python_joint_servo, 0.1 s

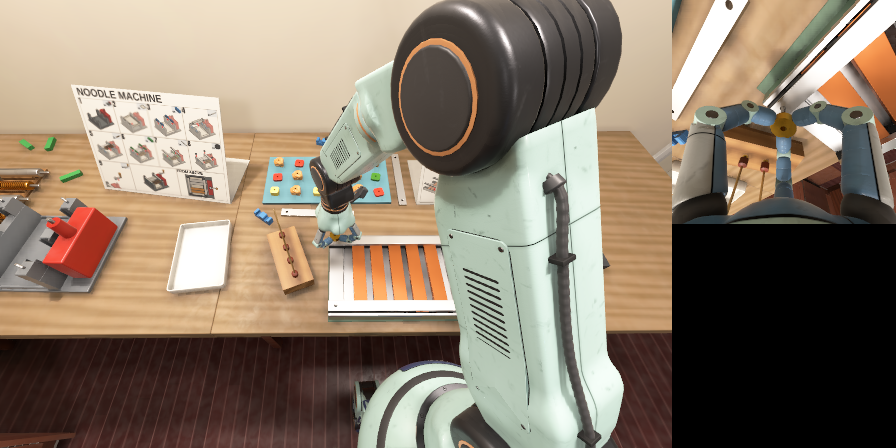R joints -28 32 113 -4 31 -162, 401 213 61, 0 0 -100, -97 -22 0, 21, tips 0 -18 131, 16 10 131, -17 9 131. Torso joints 321. Base. Head 0 57. Camera 38 210 696, 54 0 -84, 0 -100 0
arm.servo_j([-0.484, 0.560, 1.980, -0.066, 0.541, -2.828])
arm.gripper.move(0.021)
arm.move_thumb(0.000, -0.018, 0.131)
arm.move_index(0.016, 0.010, 0.131)
arm.move_middle(-0.017, 0.009, 0.131)
torso.move(0.321)
base.move(0.000, 0.000, 0.000)
head.move(0.001, 1.002)

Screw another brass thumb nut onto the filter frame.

arm.servo_j([-0.479, 0.572, 1.971, -0.067, 0.537, -2.831])
arm.gripper.move(0.006)
arm.move_thumb(0.000, -0.012, 0.128)
arm.move_index(0.006, 0.006, 0.125)
arm.move_middle(-0.006, 0.003, 0.124)
